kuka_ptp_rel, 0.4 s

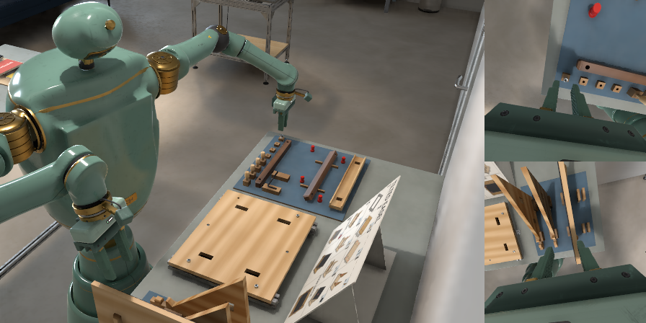R joints 95 59 -71 112 128 -120 77, 472 -279 314, 26 5 -97, 27 -96 2, 45. L joints 82 105 -111 72 125 -70 -5, 172 728 65, 0 -1 -100, 24 -97 1, 24. Torso joints 386. Base. Camera 1084 -680 1037, -51 65 -56, 78 63 2

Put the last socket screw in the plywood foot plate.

R: PTP_REL {A1 -0.03, A2 -0.08, A3 -0.01, A4 -0.12, A5 -0.04, A6 0.00, A7 -0.05}
L: PTP_REL {A1 -0.06, A2 -0.70, A3 -1.20, A4 -0.68, A5 0.43, A6 1.26, A7 -0.80}
